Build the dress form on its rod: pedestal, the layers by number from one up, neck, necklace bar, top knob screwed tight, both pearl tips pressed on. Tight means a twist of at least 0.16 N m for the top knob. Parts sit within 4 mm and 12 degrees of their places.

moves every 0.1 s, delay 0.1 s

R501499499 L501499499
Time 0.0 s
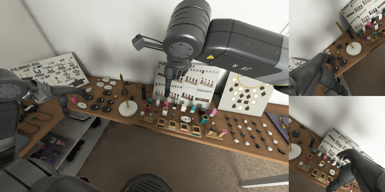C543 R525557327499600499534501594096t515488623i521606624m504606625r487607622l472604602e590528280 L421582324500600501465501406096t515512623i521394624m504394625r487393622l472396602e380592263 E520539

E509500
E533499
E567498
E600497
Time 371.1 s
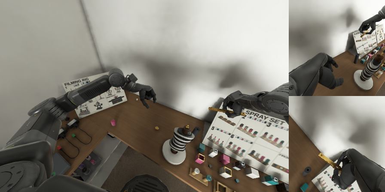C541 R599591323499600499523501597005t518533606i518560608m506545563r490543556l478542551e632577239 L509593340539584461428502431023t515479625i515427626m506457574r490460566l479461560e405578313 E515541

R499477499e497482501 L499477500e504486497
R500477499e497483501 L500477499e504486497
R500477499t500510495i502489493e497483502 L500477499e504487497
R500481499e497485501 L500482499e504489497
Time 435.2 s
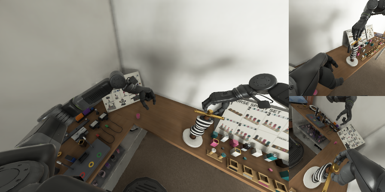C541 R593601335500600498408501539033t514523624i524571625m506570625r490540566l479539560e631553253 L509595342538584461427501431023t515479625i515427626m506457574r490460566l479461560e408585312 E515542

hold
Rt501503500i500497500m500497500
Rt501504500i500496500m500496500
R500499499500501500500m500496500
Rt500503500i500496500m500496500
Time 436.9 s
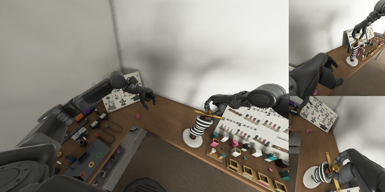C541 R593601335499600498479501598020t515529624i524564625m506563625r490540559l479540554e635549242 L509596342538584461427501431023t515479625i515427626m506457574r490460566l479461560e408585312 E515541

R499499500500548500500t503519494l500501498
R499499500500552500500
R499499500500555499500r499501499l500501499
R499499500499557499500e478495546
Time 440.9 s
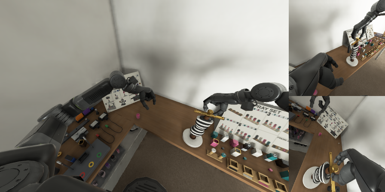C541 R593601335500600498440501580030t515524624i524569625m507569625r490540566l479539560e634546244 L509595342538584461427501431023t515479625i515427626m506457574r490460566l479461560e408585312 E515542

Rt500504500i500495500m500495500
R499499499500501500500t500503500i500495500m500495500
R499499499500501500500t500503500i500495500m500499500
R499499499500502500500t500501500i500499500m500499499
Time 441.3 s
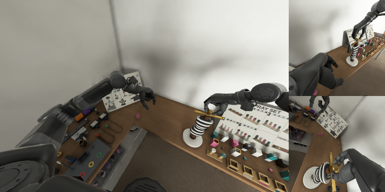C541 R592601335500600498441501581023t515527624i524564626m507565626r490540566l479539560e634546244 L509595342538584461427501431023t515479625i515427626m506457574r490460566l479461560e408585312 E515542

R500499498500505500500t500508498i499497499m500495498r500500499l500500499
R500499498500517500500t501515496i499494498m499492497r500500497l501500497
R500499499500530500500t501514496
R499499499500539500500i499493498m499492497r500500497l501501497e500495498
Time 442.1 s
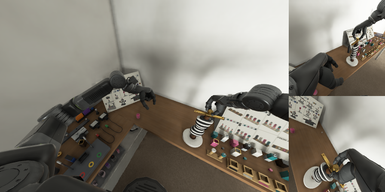C541 R592601335498600499510501600020t515529624i524563625m506564625r490540560l479539554e633544245 L509595342538584461427501431023t515479625i515427626m506457574r490460566l479461560e409585312 E515542

R499499499500557500500l500501498
R499499499500558500500r500501498
R499499499499558499500e472496549
R499499499499558500500r499501499l500501499
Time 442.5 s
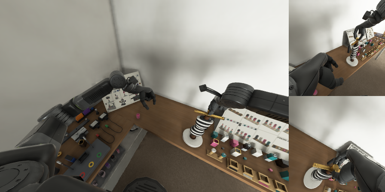C541 R593601335498600501582501557019t515529624i524563625m506564625r490541557l479540552e626543262 L509595342538584461427501431023t515479625i515427626m506457574r490460566l479461560e409585312 E515542

R499499498499558500500e466489543
R499499498499557500500e462474538
R499499498499557500500m500492497r500501499l500501499e459465533
R499499498499558500500e458471530
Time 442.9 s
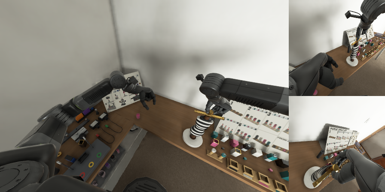C541 R593601335499600502598502482019t515529624i524563625m506563625r490542557l478541551e612534276 L509595342538584461427501431023t515479625i515427626m506457574r490460566l479461560e409585312 E515542

R499498498500544500500e470485521
R499498498500522500500
R500499498500506500500
hold
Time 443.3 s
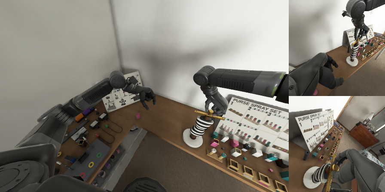C541 R593601334500600502584501445019t515529624i524563626m506563625r490542556l478542551e604530281 L509595341538584461427501431023t515479625i515427626m506457574r490460566l479461560e409585312 E515542

hold
Rt502512497i498493498m500494498r500501500
R500499498500498501500t500504499i499498499m500498499r500501500
R499499498500497501500t500499500i500501500m500501500r500499500
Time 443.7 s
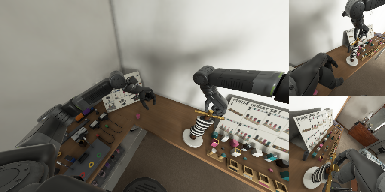C541 R593601334500600502584501445020t516529624i524564626m506564625r490543556l478542551e604530281 L509595341538584461427501431023t515479625i515427626m506457574r490460566l479461560e408585312 E515542

R499499499500493500500t500499500i500501500m500502500r500499500
R500499499500477500500t499498500i500502500m500502500
R500500499500459500500t499498500i500502500m500502500e515489483
R500499499500448501500t499495500i500506500m500505500r500500502l500499501
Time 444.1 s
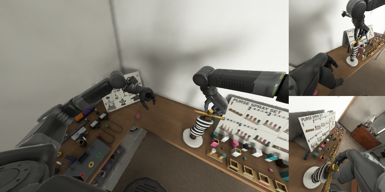C541 R593601335499600501596501471025t515526624i524566626m506566625r490542556l478542551e607528278 L509595341538584461427502431023t515479625i515427626m506457574r490460566l479461560e409585312 E515541

R500499499500445500500i500505500r500500504l500498504
R501499498500445500500t500498500i499503500r500499503l500499503e529494467
R501499498501445500500r500499506l501499505
R500499499501445501500e531502459
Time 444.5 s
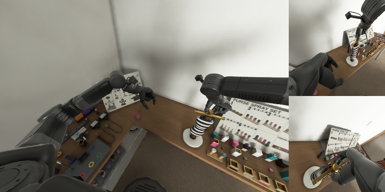C541 R593601335499600500593501536033t515523624i524571626m506571625r490541560l478540554e618526266 L509595342538584461427502431023t515479625i515427626m506457574r490460566l479461560e409585312 E515542

R500499499500446501500m501500500r500500504l500500503
R500499499500446500500r500500502l500500502e530520458
R500499499501446500500r500500502
R501499499501450501500
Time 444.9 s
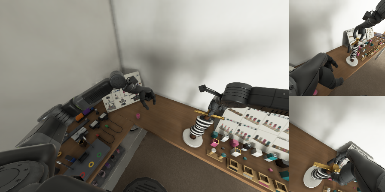C541 R592601335499600498543502590033t515523624i524571626m507571625r490541565l478540558e629532250 L509595342538584461427502431023t515479625i515427626m506457574r490460566l479461560e409585312 E515542

R501498500501455501500l501500501
R500499500500459501500
R499499500500461501500
R499498500501462501500e504517498
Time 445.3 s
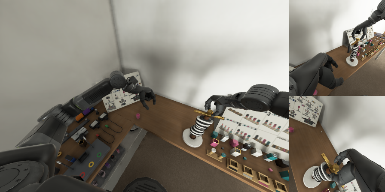C541 R592601335500600498483502599033t515523624i524571626m507571625r490541566l479540559e633536243 L509595342538584461427501431023t515479625i515427626m506457574r490460566l479461560e408585313 E515542

R500498500501461501500e504527502
R501499499500459500500e502536509
R500499499500460500500
R499499499501473500500e497518513
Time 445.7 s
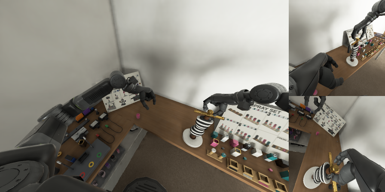C541 R592601335500600498435502576033t515523624i524571626m507571625r490541566l479540559e634547246 L509595342538584461427501431023t515479625i515427626m506457574r490460566l479461560e408585313 E515542

R499498499501488500500
R499499498500497500500
hold
hold
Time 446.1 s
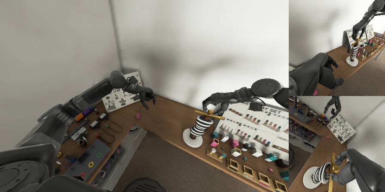C541 R592601334500600498423501563033t515523624i524571626m507571625r490541566l479540559e633549247 L509595342538584461427502431023t515479625i515427626m506457574r490460566l479461560e408585312 E515542

hold
hold
hold
Rt500502500i500496500m500497500
R499499499500501500500t500504500i500494500m500495500
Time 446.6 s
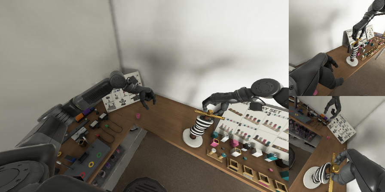C541 R592601334500600498423501564030t515524624i524569626m507569625r490541566l479540559e633549247 L509595342538584461427501431023t515479625i515427626m506457574r490460566l479461560e408585312 E515542

Rt500504500i500494500m500495500
R500499499t500504500i500494500m500495500
R500499499500501500500t500504500i500494500m500495500
Rt500498500i500493499m500500499
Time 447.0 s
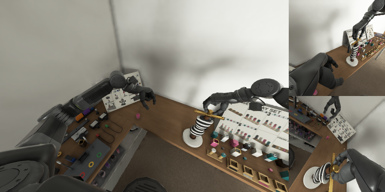C541 R592601335500600498424501564023t515527624i524564626m507565626r490541566l479540559e633549247 L509595342538584461427501431023t515479625i515427626m506457574r490460566l479461560e408585312 E515542

R500499499500502500500t500506498i499496498m499496498
R501499499500505500500t501514496i499494497m499493497r500500497l500500498
R501499499500518499500t502521494i498491497m499491497
R500498499501532499500t501513497i499493498m500494498r500500497l500500497
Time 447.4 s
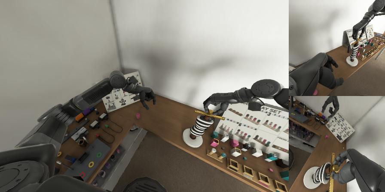C541 R593601334500600497435502576020t515529624i524563625m506564625r490541563l479540557e634548246 L509595342538584461427501431023t515479625i515427626m506457574r490460566l479461560e409585312 E515542

R500498499501540500500r500500497
R500498499501541500500t501512497i498492498r500500497l501501498
R500499499500541500500t501515496i498490497m500492497r500500497l501501498
R500499499500543500500t502517495r500500497l500501498
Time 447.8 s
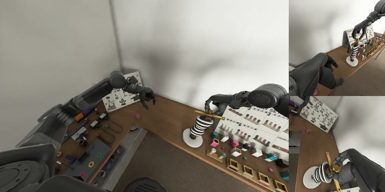C541 R593601335499600498478501598020t515529624i524563626m506564625r490541560l479540555e635545242 L509595342538584461427501431023t515479625i515427626m506457574r490460566l479461560e409585312 E515542

R500499499500545500500i498489496m500491496l500500498
R500499499500548500500r500501497l500500498
R500499499500552500500l500501498
R500499499500556500500e481492541
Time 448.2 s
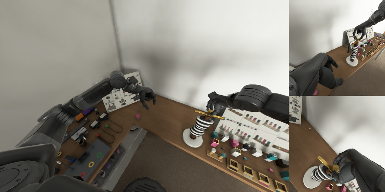C541 R593601335498600500550501586019t515529624i524563625m507564625r490541557l479541552e632544250 L509595342538584461427501431023t515479625i515427626m506457574r490460566l479461560e409585312 E515541

R500499499500557500500m499492497r499501499l500501499
R500499499500558500500
R500499498499558499500e469500546
R500499498499558499500t501516495i498490497m500493498r500501499e466490542
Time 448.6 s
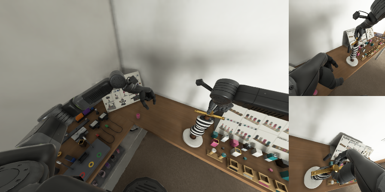C541 R593601335498600501594502535019t515529624i524563625m506563625r490542556l478542551e622542267 L509595342538584461427501431023t515479625i515427626m506457574r490460566l479461560e409585312 E515542

R500499498499558500500t501514496i498491497m500494498e462474537
R500499498500553500500t501513496e463470530
R500498498500533499500t501515496
Rt501517495i498490497m500493497
